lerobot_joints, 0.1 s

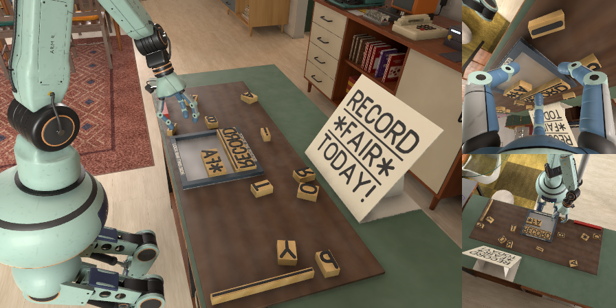R joints -37 2 133 -43 42 55, 309 130 882, 25 -25 -94, 94 28 18, 71, tips 0 -44 147, 38 22 147, -38 22 147. Torso joints 165. Base. Camera 192 -799 1435, 23 77 -60, 96 -28 0
{"j1.pos": -36.7, "j2.pos": 1.6, "j3.pos": 132.8, "j4.pos": -43.2, "j5.pos": 41.6, "j6.pos": 55.4, "grip.pos": 50, "thumb_x.pos": 0.0, "thumb_y.pos": -43.7, "thumb_z.pos": 146.6, "index_x.pos": 37.5, "index_y.pos": 21.8, "index_z.pos": 146.6, "middle_x.pos": -37.9, "middle_y.pos": 21.8, "middle_z.pos": 146.7, "t1.pos": 164.8, "forward.pos": 0.0, "left.pos": 0.0, "turn_left.pos": 0.0}

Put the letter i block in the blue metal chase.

{"j1.pos": -41.5, "j2.pos": 1.7, "j3.pos": 135.6, "j4.pos": -47.4, "j5.pos": 36.9, "j6.pos": 51.2, "grip.pos": 50, "thumb_x.pos": 0.0, "thumb_y.pos": -43.9, "thumb_z.pos": 146.6, "index_x.pos": 37.8, "index_y.pos": 21.9, "index_z.pos": 146.5, "middle_x.pos": -38.2, "middle_y.pos": 21.9, "middle_z.pos": 146.6, "t1.pos": 164.8, "forward.pos": -0.1, "left.pos": 0.1, "turn_left.pos": 0.0}
